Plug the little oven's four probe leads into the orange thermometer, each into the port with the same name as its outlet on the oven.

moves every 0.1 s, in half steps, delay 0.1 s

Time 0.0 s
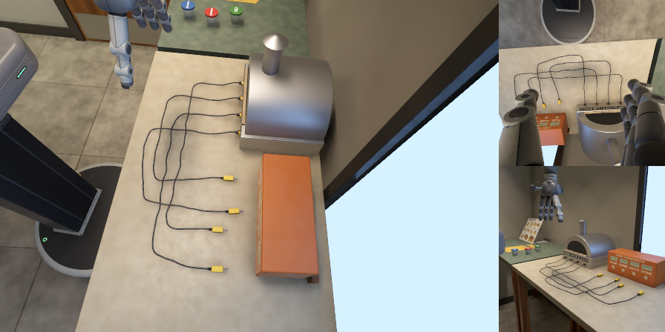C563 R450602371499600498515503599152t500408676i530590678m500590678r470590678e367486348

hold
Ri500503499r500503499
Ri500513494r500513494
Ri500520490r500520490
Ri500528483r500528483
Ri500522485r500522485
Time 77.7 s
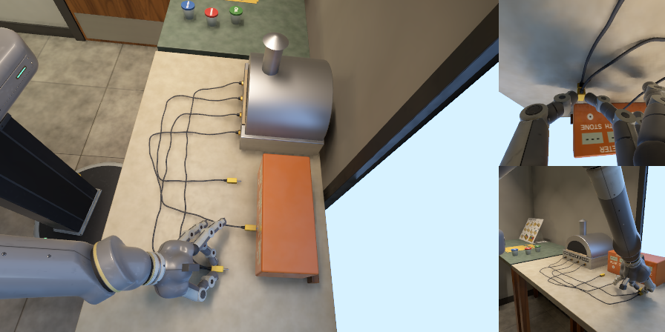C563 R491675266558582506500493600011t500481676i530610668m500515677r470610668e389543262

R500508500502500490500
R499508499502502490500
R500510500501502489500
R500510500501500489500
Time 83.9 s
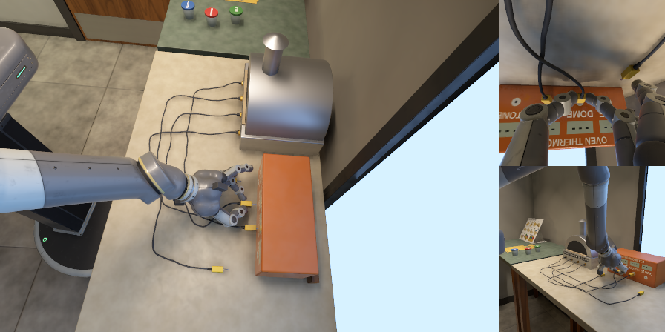C563 R509672308569572505498496600010t500481675i530595676m500514677r470595676e407547271

hold
R501500501
hold
R504500502
Ri500499501m500490496r500499501
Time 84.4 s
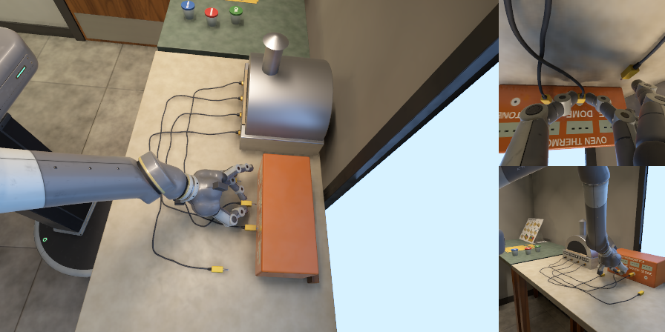C563 R509672308569572505497496600010t500481675i530595676m500514677r470595676e407547271

R503500500
R506500500
R506500500
R507500499
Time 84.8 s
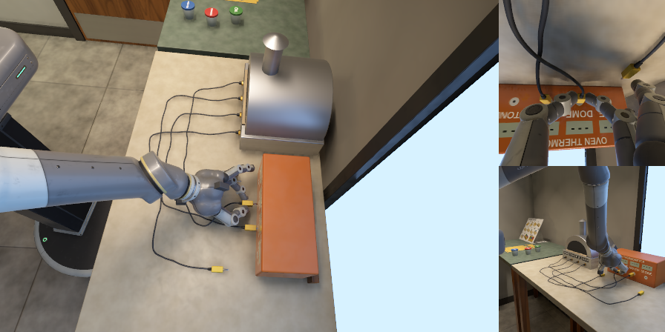C563 R510672308569572505497496600010t500481675i530595676m500514677r470595676e408547271

hold
R503500497
hold
hold
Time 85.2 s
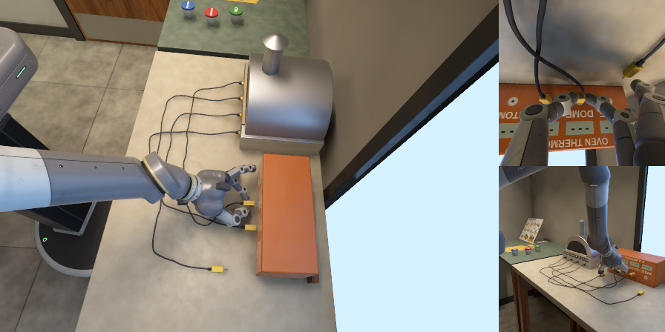C563 R511672308569572505497496600010t500481675i530595677m500514677r470595677e408547272

Rm500490496
Rm500491496
hold
hold
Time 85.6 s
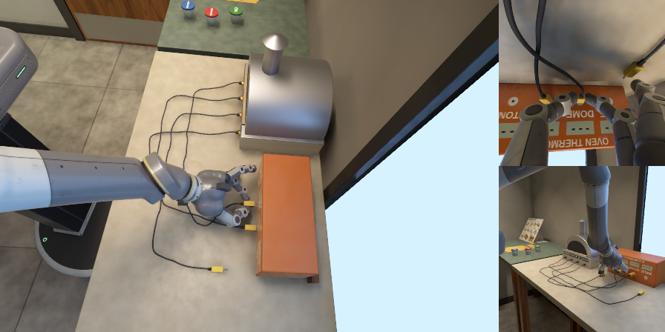C563 R511672308569572505497496600010t500481675i530595677m500514677r470595677e408547272

R503498500m500491497
R504498502
R507498502m500490496
R507498502t500507498m500488495
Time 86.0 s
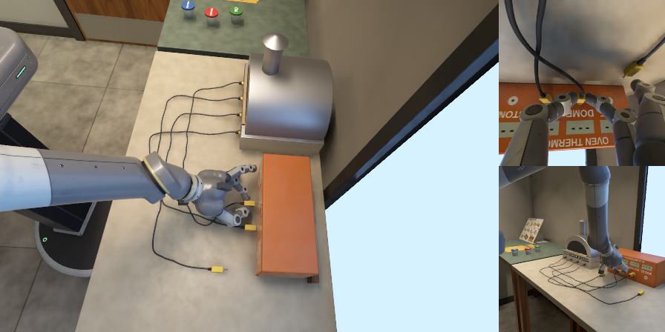C563 R511672308569572505497496600010t500481675i530595677m500514677r470595677e409547272

R507500502t500509497m500485494
R507502502t500510496m500484493
R507500502t500512496m500482492
R508500500t500513495m500480491
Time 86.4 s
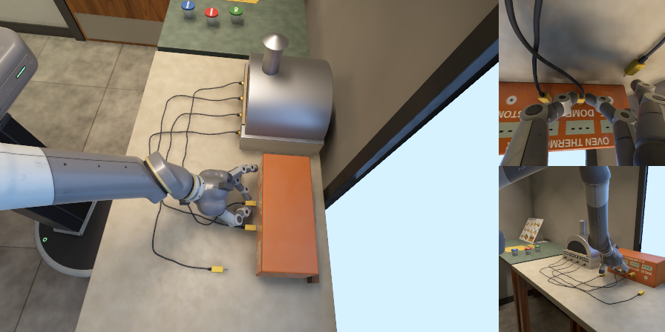C563 R512672308569572505498496600009t500481675i530595677m500514677r470595677e409547273

R510500499
R511500501
hold
hold
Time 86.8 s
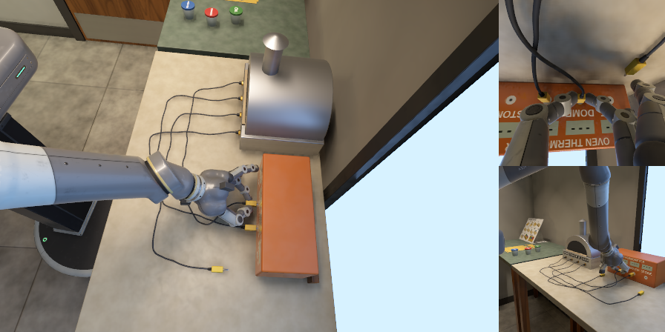C563 R513672308569572505498495600009t500482675i530595677m500514677r470595677e410547273

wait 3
Rt500518492i500501499m500471485r500501499
R510502499t500520491m500469483
hold
R511502498i500499500r500499500
Ri500499500r500499500
R513502499
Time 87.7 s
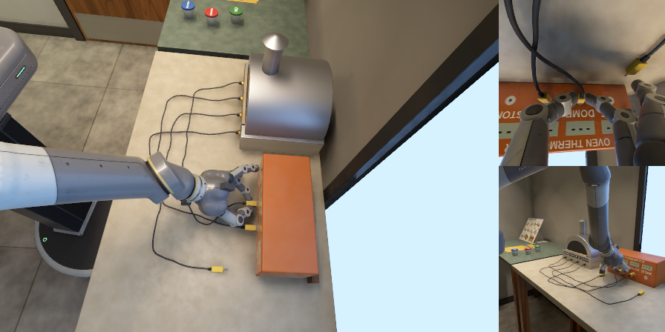C563 R513672308569572505498495600008t500482675i530595676m500513676r470595676e410547273

hold
R513502499
hold
hold
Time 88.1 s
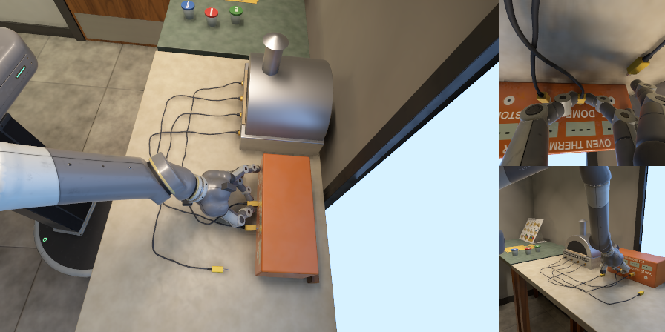C563 R514672308569572505497495600008t500482675i530594676m500513676r470594676e411547273

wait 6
R507500499
R503500500
R501500501
R500500500
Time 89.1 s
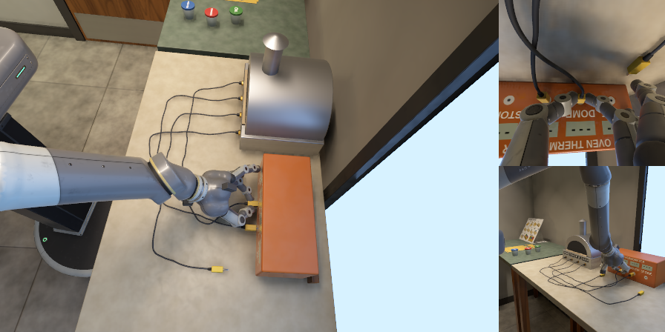C563 R514672308569572505497496600008t500482675i530594676m500513676r470594676e411547273

R499498499
Rt500518493i500500501m500472486r500500501
Rt500513495i500498501m500480491r500498501
Rt500508498m500486495
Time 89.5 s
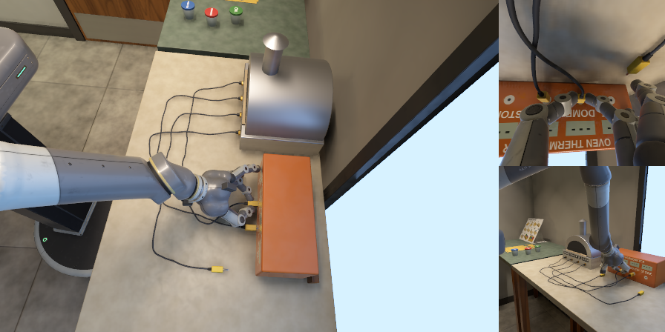C563 R514672308569572505497496600008t500482675i530595676m500513676r470595676e410547273

Rt500508497i500499501
R500500500t500510496i500501500m500484493r500501500
Rt500509497m500486494r500501500
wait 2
Rt500507498m500489496
R499502501t500505498m500492497
Rt500504499i500502499m500494498r500501499
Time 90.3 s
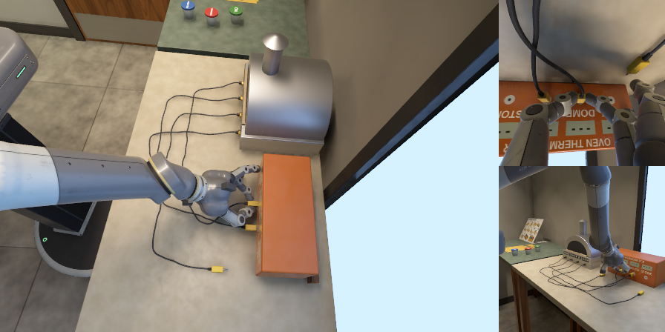C563 R514672308569572505497496600009t500481676i530593677m500514677r470594677e410547273

Rt500503499i500505498m500495498r500504498
R496500501t500502499i500508496m500496498r500508496
Ri500509495r500510495
R496502501i500509495m500496499r500510495
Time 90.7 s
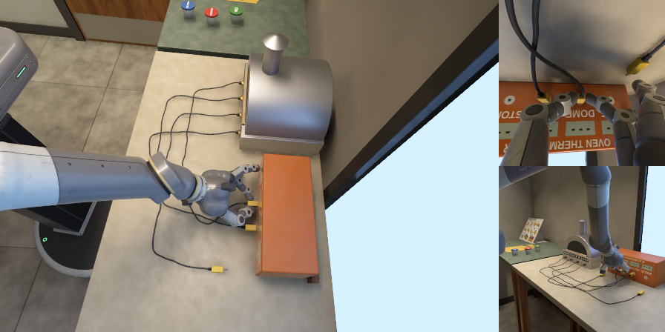C563 R513672308569572505497496600011t500480676i530598675m500515677r470597675e410547273

R496502501i500507496r500507496
R496500501
Ri500503498r500503498
hold
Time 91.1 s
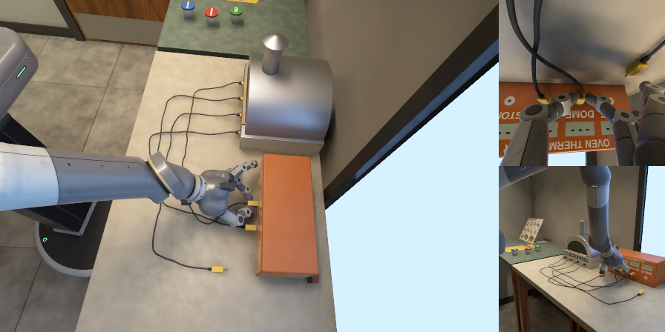C563 R513673308569572505497496600011t500480676i530607670m500515678r470607670e410547273

Rm500495498
Rt500504499r500500501
Ri500498501m500494498r500498501
Ri500497502r500496502
Rr500498501
Rr500499501
Rt500502499m500497499
Rt500501500i500501499m500501500r500499500
Rt500498500m500502500r500500499
